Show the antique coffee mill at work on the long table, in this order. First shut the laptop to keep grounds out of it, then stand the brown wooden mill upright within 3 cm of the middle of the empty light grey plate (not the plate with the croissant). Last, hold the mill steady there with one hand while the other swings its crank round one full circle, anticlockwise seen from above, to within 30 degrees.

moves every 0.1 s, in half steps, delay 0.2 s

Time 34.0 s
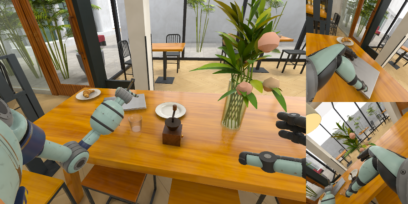C530 R540539290443525578581498559096t515488623i521606624m504606625r487607622e530593188 L461599449539557573586507449089t515506624i521401625m504401625r487400621e413614344

L546500401502520502500e500520458
L546498403502520504500e504516460
L546498403502522504500e504512462
L546498403502522504500e504512464
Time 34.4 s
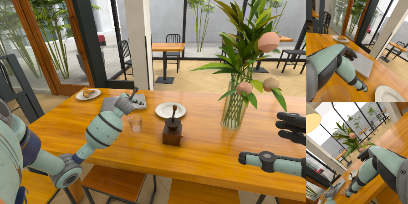C530 R540539290443525578581498559096t515488623i521606624m504606625r487607622e530593189 L471599428547556568577511437089t515506624i521401625m504401625r487400621e410618334

L544498403502520504500e506510466
L545498405502520504500e501506482
L548498403502520504500e496500498
L547500405502520504500e502502498
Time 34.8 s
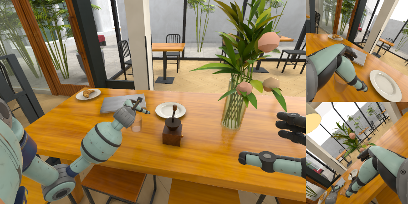C530 R540539290443525578581497559096t515488623i521606624m504606625r487607622e530593188 L481599408555557561566514427090t515506624i521401625m504401625r487400621e408621326

L551506411502522504500e513504487
L556514423502522504500e518504491
L557522441502520504500e518498505
L552528461502516502500e521498511
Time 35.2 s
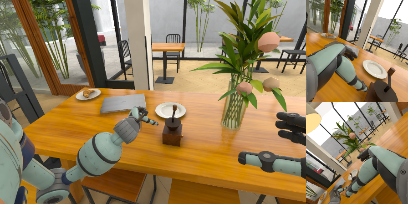C530 R540539290443525578581497559096t515488623i521606624m504606625r487607622e530593189 L493601389562557554554518418090t515506624i521401625m504401625r487400621e406622323

L545530479502512502500
L535528490500510502500
L524518495
L510506497500504500500
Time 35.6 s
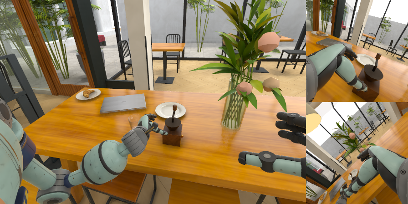C530 R540539290443525578581498559096t515488623i521606624m504606625r487607622e530594189 L503607384565558549546520414090t515506624i521401625m504401625r487400621e408622323

hold
hold
hold
hold
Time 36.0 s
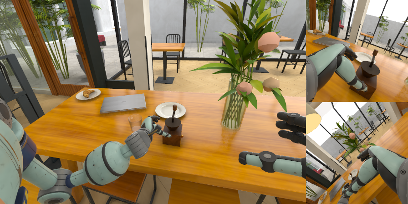C530 R540539290443525578581497559096t515488623i521606624m504606625r487607622e530593189 L504608384566558547545520413090t515506624i521401625m504401625r487400621e409622324

L496498498
L494498498
hold
hold
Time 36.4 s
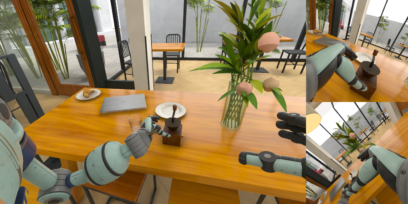C530 R540539290443525578581498559096t515488623i521606624m504606625r487607622e530593189 L504608384566558547545520413090t515506624i521401625m504401625r487400621e408622323

hold
L511502509
L521508521502500500500
L530514528
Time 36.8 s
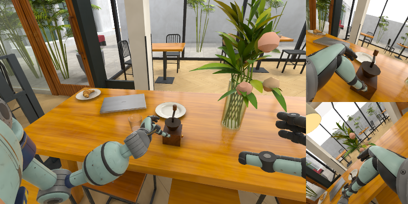C530 R540539290443525578581497559096t515488623i521606624m504606625r487607622e530593189 L505608384566558548545520413090t515506624i521401625m504401625r487400621e409622324

L534516532502500500500e544490526
L534516530502500500500e544488526
L530514526e541490522
L525510521502500500500e539492516
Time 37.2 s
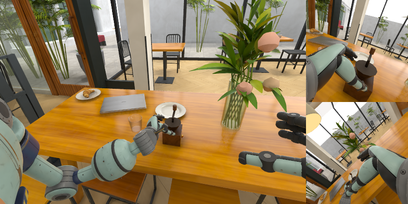C530 R541539290443525578581498559096t515488623i521606624m504606625r487607622e530593188 L512612391566558549545522413090t515506624i521401625m504401625r487400621e414620327

L517508517e533492514
L509502510
L500500502
hold
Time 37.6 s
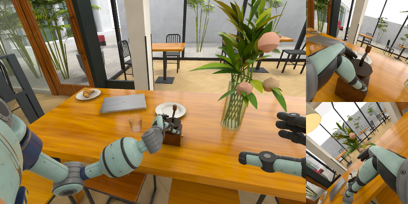C530 R541539290443525578581497559096t515488623i521606624m504606625r487607622e530593188 L516614395566557549545522414090t515506624i521401625m504401625r487400621e418619329

hold
hold
Lt500498500i500502500m500502500r500502500
Lt500494500i500505500m500505500r500506500
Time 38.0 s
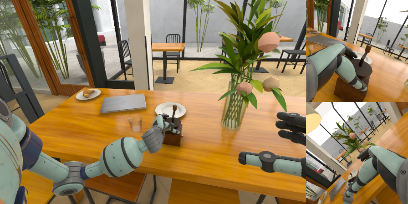C530 R540539290443525578581497559096t515488623i521606624m504606625r487607622e530593188 L516614395566557549545522414090t515506624i521401625m504401625r487400621e418619329

Li500505500
Lt500495500i500505500m500505500r500506500
Lt500495500i500505500m500505500r500506500
Lt500495500i499500500m500505500r500506500
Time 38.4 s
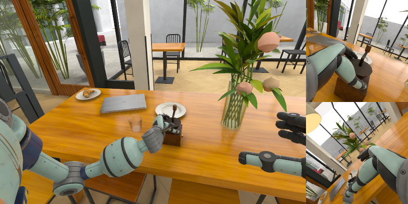C530 R540539290443525578581497559096t515488623i521606624m504606625r487607622e530593188 L516614395566557549545522414078t515500624i521406625m504406625r487406621e418619329

Lt500495500i500499500m500505500r500506500
Lt500495500m500505500r500505500
Lt500495500m500505500r500505500
Lt500495500m500505500r500505500
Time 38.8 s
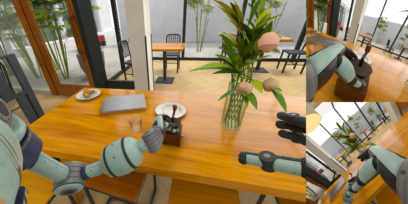C530 R540539290443525578581497559096t515488623i521606624m504606625r487607622e530593188 L516614395566557549545522414070t515494624i521405625m504412625r487414621e418619329

Lt500496500m500505500r500505500
Lt500496500m500505500r500505500
Lt500494500i500505501m500502500r500498500
Lt501477497i499515501m500506499
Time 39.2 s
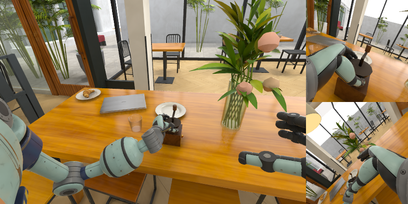C530 R540539290443525578581498559096t515488623i521606624m504606625r487607622e530593188 L516614395566557549545522414064t515490624i521405625m504417626r487420621e418619329

Lt503461491i499524500m500511498
Lt504456488i499527499m500513497
Lt504456487i500528498m500514497r500501500
Lt504457486i500529497m501515496r500503500
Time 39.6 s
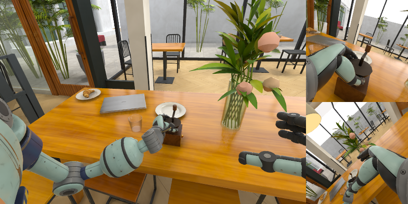C530 R541539290443525578581498559096t515488623i521606624m504606625r487607622e530593188 L516614395566557549545522414059t515487624i521407626m504418625r487416621e418619329

hold
Li500529498m501514497
hold
hold
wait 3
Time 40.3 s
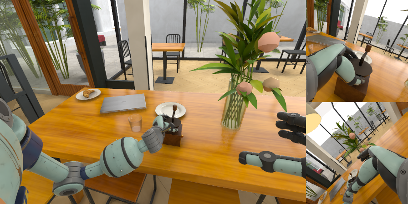C530 R541539290443525578581498559096t515488623i521606624m504606625r487607622e530593188 L516614395566558549545522413058t515487624i521408625m503420625r487419621e418619329

hold
L498478504
L499458512502502500500
L498438526502506500500
L496430538502510500500
L498446564502514500500e510472566
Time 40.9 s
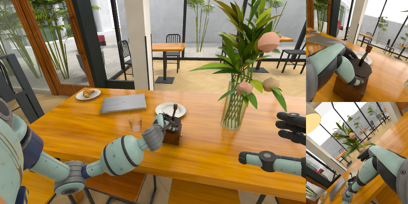C530 R541539290443525578581498559096t515488623i521606624m504606625r487607622e530593188 L517610397566558548544522413058t510487624i522408625m503419626r487419621e419618332

L499472588502516500500e502466574
L498490602500516500500t510456486i498527498e498462574
L500492604500516500500e502460572
L498492604500516500500e506456570
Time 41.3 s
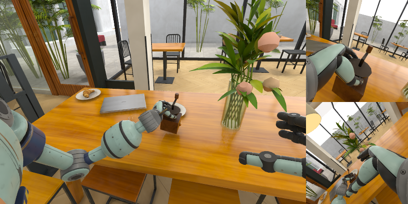C530 R541539290443525578581498559096t515488623i521606624m504606625r487607622e530593188 L517603412570558541535522409058t510487624i522408625m503419626r487419621e417613345

L498490602500516500500e510452568
L498490602500516500500e514446567
L498490602500516500500e522442565
L497494594500516500500e527444557
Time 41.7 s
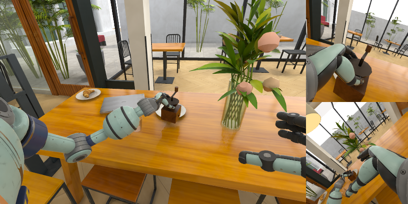C530 R541539290443525578581498559096t515488623i521606624m504606625r487607622e530593188 L519603434574559532524521405058t513487624i520408625m503419626r487419621e416604359

L499496580502514500500e533448546
L495502560502510500500e534458534
L494504542e535466524
L494506528500504498500
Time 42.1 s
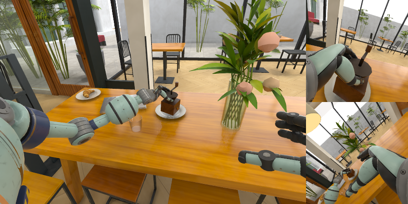C530 R541539290443525578581498559096t515488623i521606624m504606625r487607622e530593188 L520604453577560524513522403057t513487624i520408625m503419626r487419621e417594368

L495502518
L494498508t509456486
hold
hold
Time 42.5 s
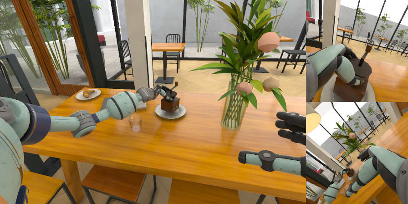C530 R541539290443525578581498559096t515488623i521606624m504606625r487607622e530593188 L520607459578559522511521403057t513487624i520408625m503419626r487419621e419591371

hold
hold
hold
L494488494
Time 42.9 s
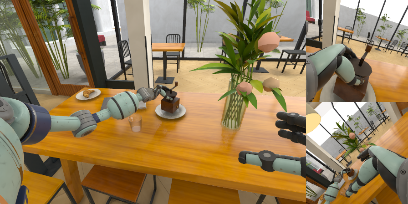C530 R541539290443525578581498559096t515488623i521606624m504606625r487607622e530593188 L520607459578559522511521403057t514487624i520408625m503419626r487419621e419591371

L494486492
L492486492
hold
hold
